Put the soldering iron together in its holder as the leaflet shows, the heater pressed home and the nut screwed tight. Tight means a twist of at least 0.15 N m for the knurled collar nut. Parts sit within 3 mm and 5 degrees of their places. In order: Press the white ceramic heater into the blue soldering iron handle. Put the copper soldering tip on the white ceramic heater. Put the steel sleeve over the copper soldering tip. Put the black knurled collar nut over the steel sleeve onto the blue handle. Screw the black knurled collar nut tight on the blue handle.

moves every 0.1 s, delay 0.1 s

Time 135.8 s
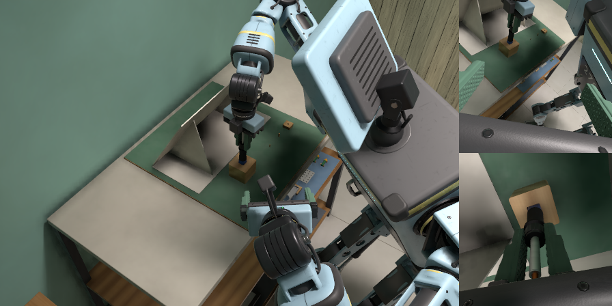C547 R506744481501600500562500421021e532658547 L519683389505548588599490499110e560712311

R500500500500544499500
R500500500500534499505
R500500500501506500500
R501500500500477500515
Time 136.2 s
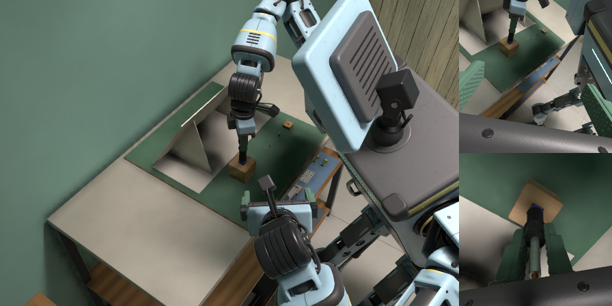C547 R506744481501600500510500401021e533654544 L519683389505548588599490499110e560712311

R500500500500460500510
R499500501500453500500
R500500501500450500500
R500500500500450500500
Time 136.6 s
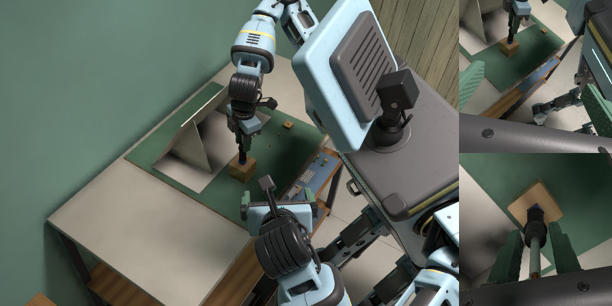C547 R506744482501600500566499425031e531661548 L519683389505548588599490499110e560712311

R500500500500450500500
R500500500500450500500
R500501500499450500500
R500500500499450500500
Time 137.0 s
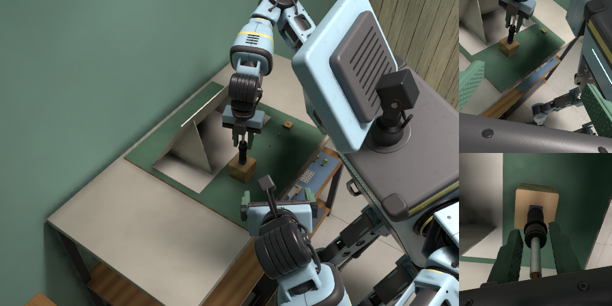C547 R506744482501600500600499493031e529667551 L519683389505548588599490499110e560712311

R500500500500451501500
R500500500500450501500
R500500500500450500500
R500500500500450500500
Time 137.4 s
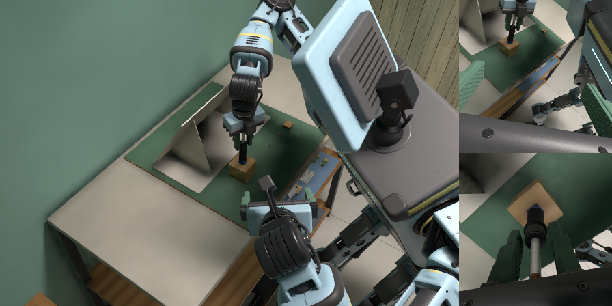C547 R506744482501600500577500564031e528672553 L519683389505548588599490499110e560712311

R500500500500450500500
R500500500500450500500
R500500500500451500500
R500500500500451500500
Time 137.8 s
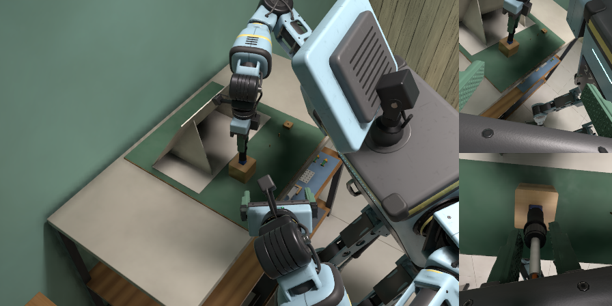C547 R506744482501600500511500599031e528675554 L519683389505548588599490499110e560712311

R500501500500456500500
R500500500500466500479
R500500500500494500500
R500500500500523500500
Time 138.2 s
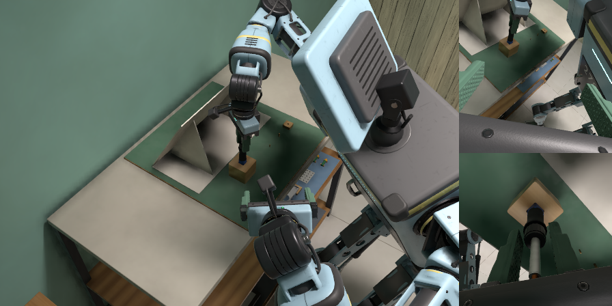C547 R506744481501600500456501590023e527676554 L519683389505548588599490499110e560712311

R500500500500541500500
R500500500500548500500
R500500500500550500500
R500500501501550500500
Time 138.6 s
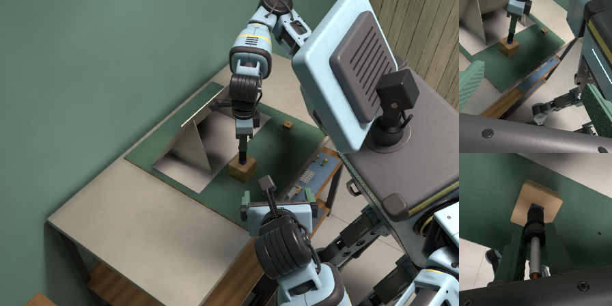C547 R506744481501600500517500599022e528673554 L519683389505548588599490499110e560712311

R500500501501550500500
R500500501500550500500
R500500501500550499500
R500501500501550499500e500492497
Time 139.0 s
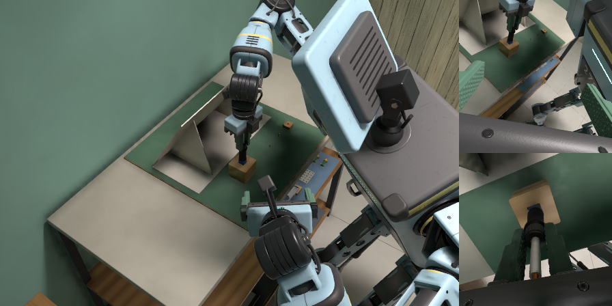C547 R506744481501600499581500559022e529670553 L519683389505548588599490499110e560712311

R500501500501550499500
R500501500501550500500
R500501500500550500500
R500501501500550500500
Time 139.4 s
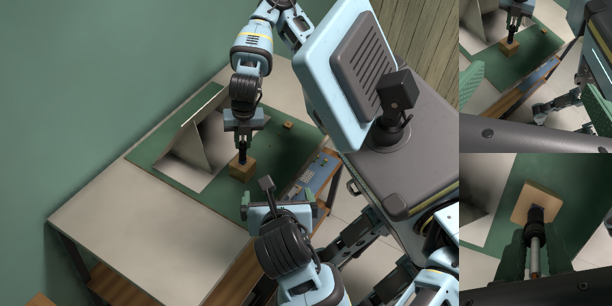C547 R506744481501600500599499486022e530665551 L519683389505548588599490499110e560712311

R500501500500550499500
R500501500500550499500
R501501500500550500500
R501501500500549500500
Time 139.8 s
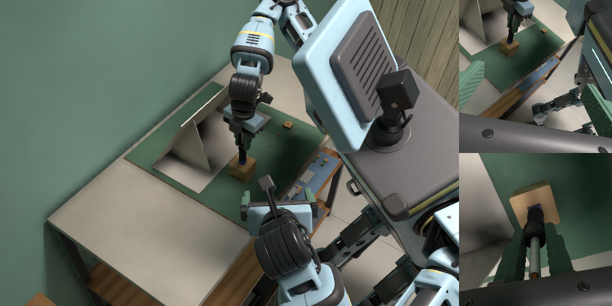C547 R506744482501600500561500421022e532659547 L519683389505548588599490499110e560712311

R500501500500543499500
R500501500500534499504
R500501500500506500500
R500501500500477500515
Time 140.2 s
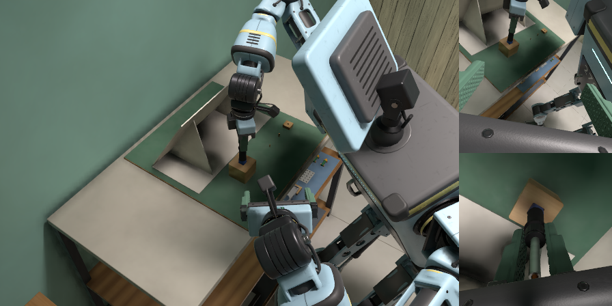C547 R506744482501600500510500401022e533655545 L519683389505548588599490499110e560712311

R500501500500460500509
R500500500500452500500
R500499500500450500500
R500500500500450500500
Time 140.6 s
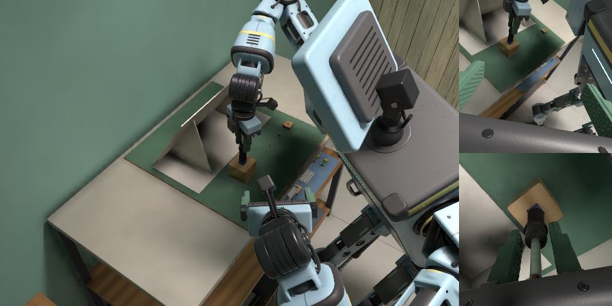C547 R506744482501600500567500426031e531661548 L519683389505548588599490499110e560712311

R500500500499450500500
R500500500500450500500
R500500500500450500500
R500500500500450500500
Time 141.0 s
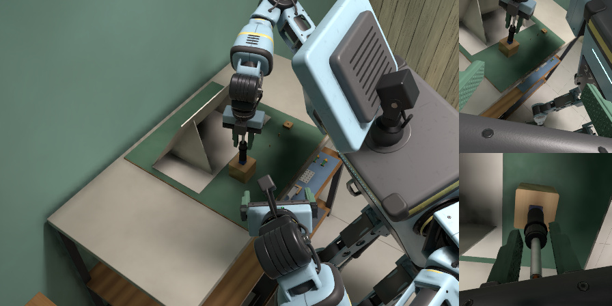C547 R506744482501600500600499493031e529667551 L519683389505548588599490499110e560712311

R500500500500451500500
R500500500500451500500
R500500500500450500500
R500500500500450500500
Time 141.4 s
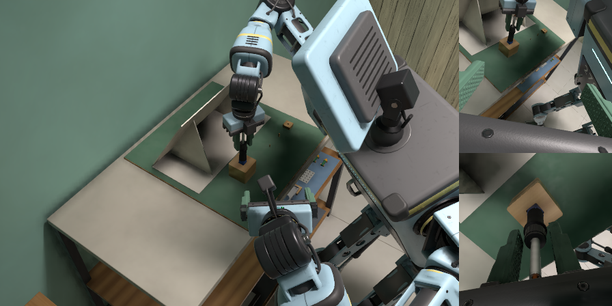C547 R506744481501600500577499564031e528672553 L519683389505548588599490499110e560712311

R500500501500450500500
R500500500500450500500
R500500500500451500500
R500500500500451500500
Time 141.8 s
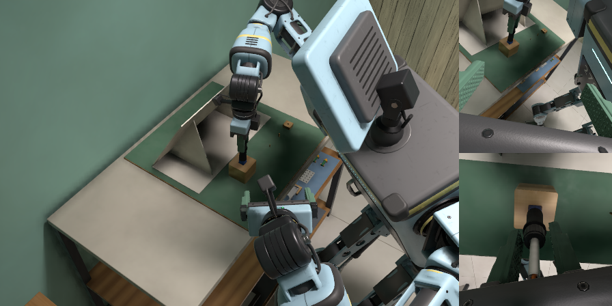C547 R506744482501600500511500599031e527675554 L519683389505548588599490499110e560712311

R500501500500456500500
R500500500500464500500
R500500500500479500500
R500500500500493500500
